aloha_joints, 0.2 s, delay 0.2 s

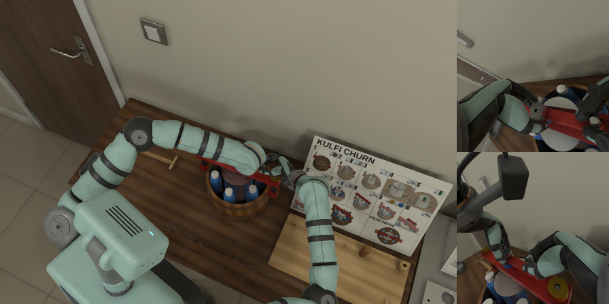R joints 69 48 -42 83 131 -61 39, 570 -46 234, -41 74 -53, 88 48 0, 2, tips 13 32 104, 18 46 105, 3 47 105. L joints 129 24 -109 75 138 -114 168, 551 32 230, 0 0 -100, -46 -89 0, 33, tips 13 -16 105, 18 -62 106, 3 -62 105. Torso joints 213. Base. Camera 64 -359 1352, 38 33 -86, 61 -79 -4
[2.253, 0.426, -1.899, 1.316, 2.414, -1.982, 2.925, 0.41, 0.013, -0.016, 0.105, 0.018, -0.062, 0.106, 0.003, -0.062, 0.105, 1.204, 0.846, -0.741, 1.452, 2.286, -1.061, 0.684, 0.03, 0.013, 0.032, 0.104, 0.018, 0.046, 0.105, 0.003, 0.047, 0.105, 0.213, 0.000, 0.000, 0.000]

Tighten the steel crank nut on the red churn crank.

[2.255, 0.430, -1.899, 1.321, 2.413, -1.981, 2.927, 0.09, 0.017, -0.053, 0.091, 0.017, -0.036, 0.096, 0.004, -0.047, 0.101, 1.202, 0.845, -0.742, 1.453, 2.284, -1.058, 0.684, 0.02, 0.012, 0.032, 0.104, 0.018, 0.046, 0.105, 0.003, 0.046, 0.105, 0.213, 0.000, 0.000, 0.000]
